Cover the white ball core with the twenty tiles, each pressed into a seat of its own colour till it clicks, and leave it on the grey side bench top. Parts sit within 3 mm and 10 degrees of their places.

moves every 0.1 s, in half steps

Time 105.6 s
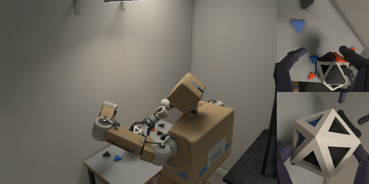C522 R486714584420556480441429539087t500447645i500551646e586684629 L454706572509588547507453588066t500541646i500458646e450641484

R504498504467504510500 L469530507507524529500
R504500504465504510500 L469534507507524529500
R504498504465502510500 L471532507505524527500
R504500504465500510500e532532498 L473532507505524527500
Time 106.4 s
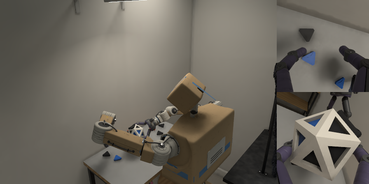C522 R486714585414532460449450570086t500447645i500551646e600699628 L441720576492586551552460576066t500541646i500459646e449648486

R504498504465496504500 L477536508501524528500
R502500504463496504500 L477536508501522528500
R502500504463494504500 L479538508499522530500
R502500502465494504500 L479540508499522530500
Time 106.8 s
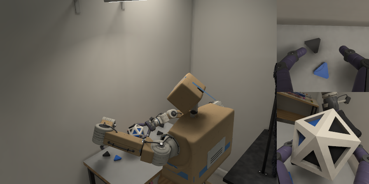C522 R486714586415519451448469579086t500448645i500551646e602704625 L435728578483583553571473565066t500541646i500459646e449651489

R502498504465494504500 L481540508499522530500
R502500502466492502500 L483540506499522530500
R502498502468492502500 L487540505497520528500
R502498502474492501500 L490534503497516524500
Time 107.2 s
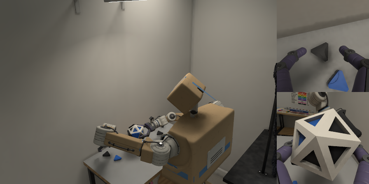C522 R486714587417504444444488582086t500448645i500551646e602708622 L431738580475580555585491552066t500541646i500459646e449656492

R502498502480494500500 L496530502498512518500
R502498500486496500500 L498524500499508512500
R502498498494498501500 L500512498499504506500
hold
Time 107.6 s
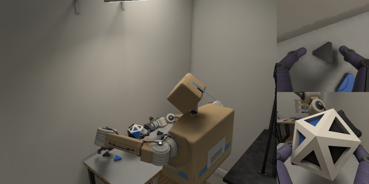C522 R486714588420496441441499580086t500448645i500551646e600709620 L429744580470578556589502545066t500541646i500459646e450659493

L502498498
hold
L502500498t500495500i500505500
L502512498500498500500
L500524496t500495500i500505500
